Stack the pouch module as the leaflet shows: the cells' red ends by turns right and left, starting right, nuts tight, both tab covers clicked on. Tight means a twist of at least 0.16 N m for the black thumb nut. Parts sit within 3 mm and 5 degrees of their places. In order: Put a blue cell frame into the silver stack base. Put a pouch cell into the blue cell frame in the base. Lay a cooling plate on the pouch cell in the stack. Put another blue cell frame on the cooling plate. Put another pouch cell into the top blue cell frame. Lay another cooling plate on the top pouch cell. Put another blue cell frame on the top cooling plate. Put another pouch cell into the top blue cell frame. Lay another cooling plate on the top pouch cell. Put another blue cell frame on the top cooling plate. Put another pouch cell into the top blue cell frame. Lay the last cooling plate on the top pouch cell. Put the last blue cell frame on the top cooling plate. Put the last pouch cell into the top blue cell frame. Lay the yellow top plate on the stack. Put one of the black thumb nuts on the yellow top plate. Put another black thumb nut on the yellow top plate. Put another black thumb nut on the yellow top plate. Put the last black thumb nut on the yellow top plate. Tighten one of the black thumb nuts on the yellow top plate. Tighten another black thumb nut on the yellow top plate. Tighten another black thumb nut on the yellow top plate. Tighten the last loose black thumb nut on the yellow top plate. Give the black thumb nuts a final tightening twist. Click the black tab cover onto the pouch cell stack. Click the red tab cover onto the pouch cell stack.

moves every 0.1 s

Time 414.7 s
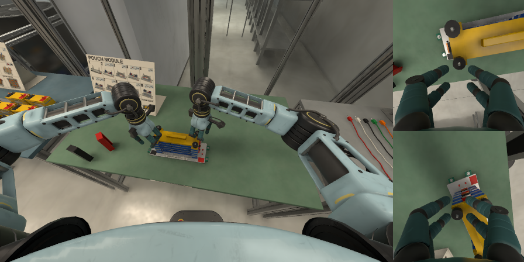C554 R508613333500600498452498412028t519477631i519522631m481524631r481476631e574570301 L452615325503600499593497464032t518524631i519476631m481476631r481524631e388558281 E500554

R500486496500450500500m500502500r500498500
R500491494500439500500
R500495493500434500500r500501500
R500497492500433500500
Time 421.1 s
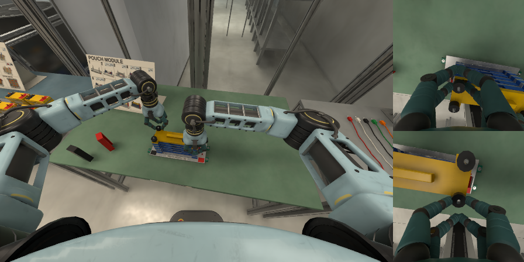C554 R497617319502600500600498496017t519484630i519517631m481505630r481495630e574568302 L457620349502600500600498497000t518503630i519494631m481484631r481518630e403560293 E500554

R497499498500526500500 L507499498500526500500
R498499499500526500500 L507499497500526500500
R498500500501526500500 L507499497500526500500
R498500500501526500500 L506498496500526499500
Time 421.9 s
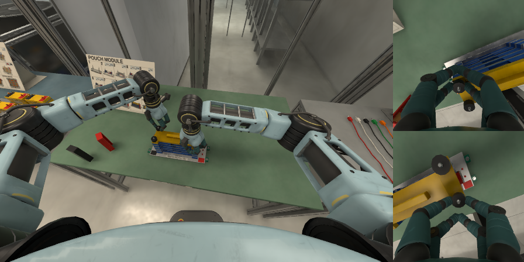C555 R496617320503600499581497441017t518484630i519517631m481505630r481495630e571571301 L460620348502600499581497442000t518503630i519494631m481484631r481518630e404560294 E500554

R498499501500527500500 L506498495500527500500
R498499501501527500500 L505498494500527500500e502497502
R499499501501526500500 L505498494500527500500e501494502
R499499501501526501500 L505498494500526500500e502497502
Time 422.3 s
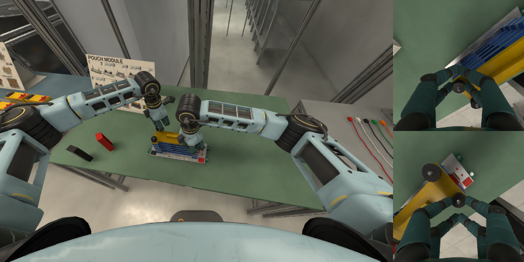C555 R496616321502600499560498420017t518484630i519517631m481505630r481495630e570572301 L461620346502600499560498420000t518503630i519494631m481484631r481518630e404559294 E500554

R499499501500526501500 L504498494500526500500e501499501
R500499501500523500500 L504498494500522500500e501498501
R500499501500518500500 L503498495500517500500e501498501
R501499498500499500500 L501499498500499500500e502501501
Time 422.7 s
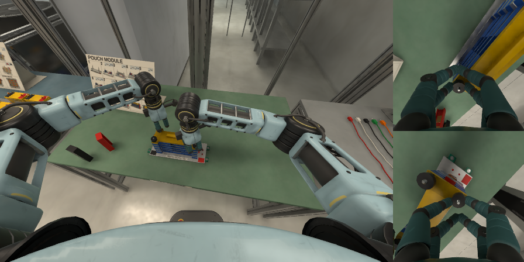C555 R496616321502600498541497409017t516484630i519517631m481505630r481495630e569573301 L462620345502600498541498409000t518503630i519494631m481484631r481518630e403558294 E500554

hold
hold
Rt503527486i499459471
Ri499459471
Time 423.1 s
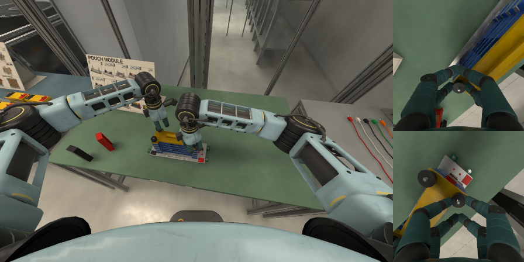C554 R496617321502600498547498412017t517484630i519517631m481505630r481495630e569573301 L462620346502600498546498411000t518503630i519494631m481484631r481518630e403558294 E500554

Rt502525488i499461475m500467474r500533474
Rt500512496i499480492m500483491r500517491 L502499497500504500500
Rt499500500i500501500m500501500r500499500 L503499496500510500500
R501498499t500498500i500503500m500503500r500497500 L503499495500515500500
Rt500496500i500504500m500504500r500496500 L503499494499517500500
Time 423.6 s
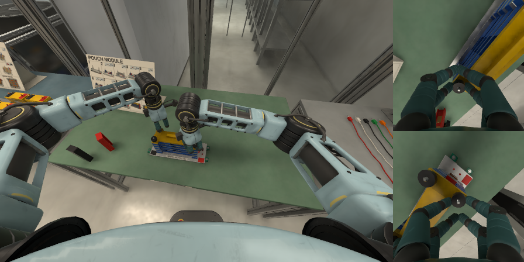C554 R496616321502600498547498412022t516482631i519519631m481507630r481493630e569573301 L462620345502600498539498408000t518503630i519494631m481484631r481518630e403558294 E500554

R501498499t501490500i500509500m500516500r500484500 L503499495499514500500
Rt501490500i500509499
Rt502497500i500504499m500513500r500487500
Rt501502500i500499500
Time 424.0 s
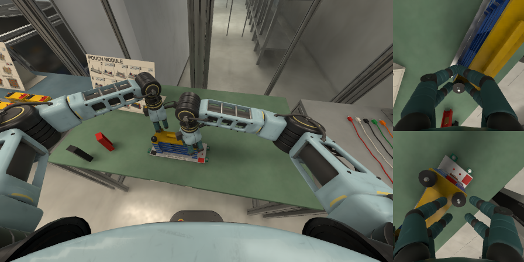C555 R496616321502600498546498411039t518473631i519527631m481521631r481479631e569572301 L462620345502600498529497404000t518503630i519494631m481483631r481518630e403558294 E500554

L501499498500499500500
hold
hold
Ri500499500
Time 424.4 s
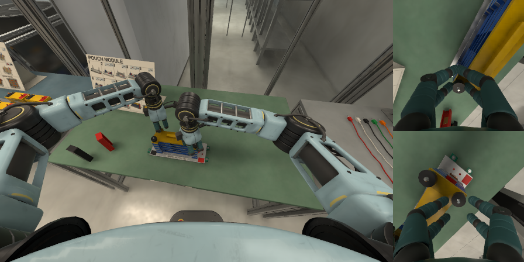C554 R496616321502600498546498411033t518476631i519525631m481524631r481476631e569572301 L462620345502600498531497405000t518503630i519494631m481484631r481518630e403558294 E500554

hold
R501495499500499500500 Lt500478485i500535471m500537476r500463477
R502488499500498500500 L501498498t500494494i500517487m500522489r500478490
R502485499500497500500 L501497498t500514500i500491498m500500499r500499499
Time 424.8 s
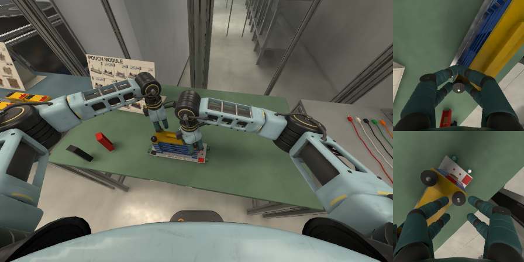C554 R496614321502600498548497412033t518476631i519525631m481524631r481476631e569572301 L462620345502600498531497405000t518505629i519495630m481483631r481518630e403558294 E500554

R502488499 Lt500520501i500481500m500492500r500507500
L501493498i500481502m500492500r500508501
L501486498500498500500m500493500r500507501
R502497504500494500500 L499483493500489500500m500497501r500503501
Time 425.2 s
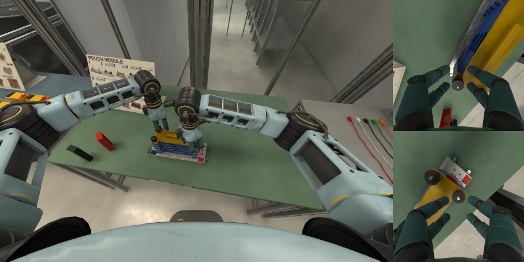C554 R496612322502600498549497413033t518476631i519525631m481524631r481476631e569571302 L462618345502600498531497405030t518524631i519477631m481475631r481525631e403558294 E500554

R505492513500482500500 L496483484500475500500m500500501
R508490523500470500500 L493487474500462500500m500501500r500499500
R510492530500462500500 L490491467500453500500
R511496535501457500500 L488496463500448500500
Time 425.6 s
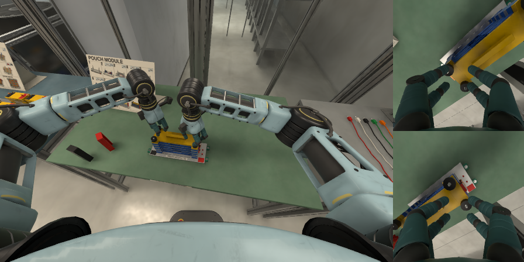C554 R498610330503600498575497433033t518476631i519525631m481524631r481476631e569567303 L460614337503600499567498426032t518524631i519476631m481475631r481525631e398556291 E500554

R513498537501455501500 L486499460499446500500
R513502535501457501500 L487504462499449500500
R512509531501461501500 L489511467499454500500
R509515522501470500500 L492515476499465501500
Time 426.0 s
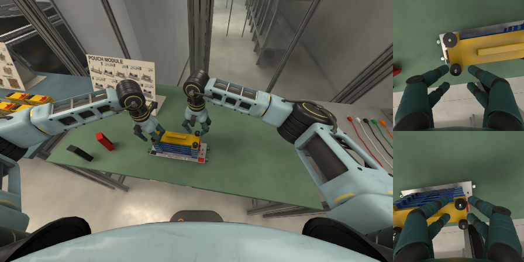C554 R500611341502600500597498475033t518476631i519525631m481524631r481476631e569564304 L455615327503600501596497473032t518524631i519476631m481475631r481525631e391557283 E500554

R506519513501481500500 L496517486499477501500
R504517505501490500500t500504500i500495500m500496500r500504500 L499514494t500496500i500505500m500505500r500494500
R502511500 L500509498
Rt500504500i500495500 L501505499t500496500m500505500r500494500
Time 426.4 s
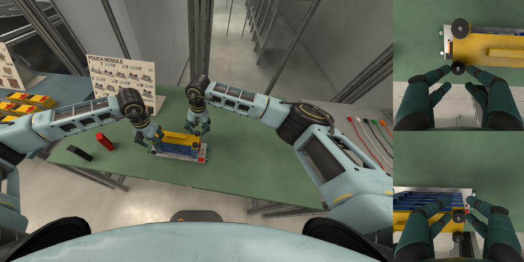C554 R501616343502600500599498487026t518479631i519521631m481521631r481479631e569565304 L454620325502600500599498487025t518521631i519479631m481479631r481520631e389559281 E500554

R501502498t500504500i500495500m500496500r500504500 Lt500496500i500505500m500505500r500494500
Rt500504500i500495500 Lt500496500i500505500m500505500r500494500
Rt500504500i500495500m500496500r500504500 Lt500496501i500499500m500505500r500494500
Rt500504500i500495500m500501500r500498500 Lt500501500i500499500m500505500r500494500
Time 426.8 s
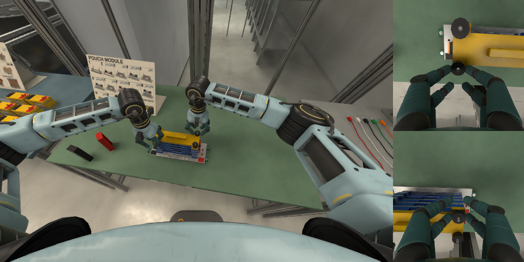C554 R501616343502600501599498487016t518484631i519515631m481519631r481481631e569565304 L454620325502600500599498487021t518518632i519480631m481484631r481514631e390559282 E500554

Rt500504500i500495500r500498500 Lm500505500r500494500
Rt500504500i500495500 Lm500505500r500494500
Rt500504500i500495500m500501500 Lm500505500r500494500
Rt500504500i500495500 Lm500505500r500495500
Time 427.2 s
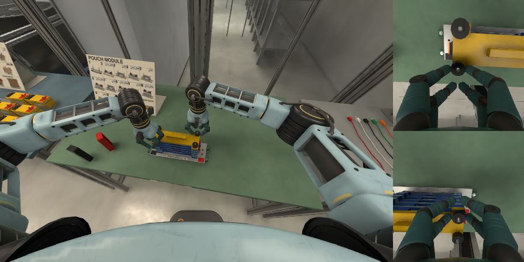C554 R501617343502600501599498487005t518489631i519510631m481520631r481479631e569565304 L454620325502600500599498487024t518519631i519479631m481490631r481507631e390559282 E500554

Rt500504500i500495500 Lm500505500
Rt500504500i500495500 Lm500505500
Rt500504500 Lt500492497i500514495m500512494r500487493
Rt500504500 Lt500480492i500531485m500527482r500471481
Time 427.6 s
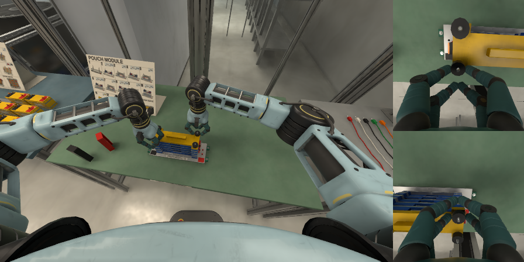C554 R501617343502600501599498487000t518493631i519506632m481521631r481479631e569565304 L454620325502600500599498487019t518517630i519482631m481494631r481505631e390559282 E500554

Rt500505498i500491496m500491498r500509498 Lt500472485i500542473m500538468r500460466
Rt500501500i500498499m500499500r500501500 Li500541473
Rt500503500m500501501r500504501
R501499499500502500500t500510495i500484492m500486495r500514495 L500498499500502500500
R501499500500505500500t500521488i500469480m500470485r500530485 L499498500500505500500
